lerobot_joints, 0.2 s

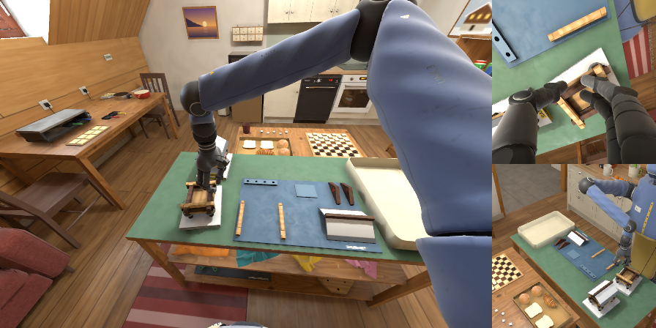R joints 114 5 -108 110 -67 19 44, 601 134 975, -3 1 -100, -86 51 3, 22, tips 0 -23 177, 15 21 178, -15 22 178. Torso joints 652. Base. Camera 142 -28 1479, 76 5 -65, 4 -100 -2
{"j1.pos": 113.8, "j2.pos": 5.0, "j3.pos": -108.4, "j4.pos": 109.5, "j5.pos": -67.3, "j6.pos": 18.9, "j7.pos": 44.5, "grip.pos": 14, "thumb_x.pos": 0.0, "thumb_y.pos": -22.9, "thumb_z.pos": 176.6, "index_x.pos": 15.2, "index_y.pos": 21.4, "index_z.pos": 177.9, "middle_x.pos": -15.2, "middle_y.pos": 21.6, "middle_z.pos": 177.9, "t1.pos": 651.8, "forward.pos": 0.0, "left.pos": 0.0, "turn_left.pos": 0.0}

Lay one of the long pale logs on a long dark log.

{"j1.pos": 113.2, "j2.pos": 7.2, "j3.pos": -107.5, "j4.pos": 112.5, "j5.pos": -68.4, "j6.pos": 17.6, "j7.pos": 54.2, "grip.pos": 14, "thumb_x.pos": 0.0, "thumb_y.pos": -23.1, "thumb_z.pos": 176.5, "index_x.pos": 15.2, "index_y.pos": 21.5, "index_z.pos": 177.8, "middle_x.pos": -15.2, "middle_y.pos": 21.7, "middle_z.pos": 177.8, "t1.pos": 651.8, "forward.pos": 0.0, "left.pos": 0.0, "turn_left.pos": 0.0}
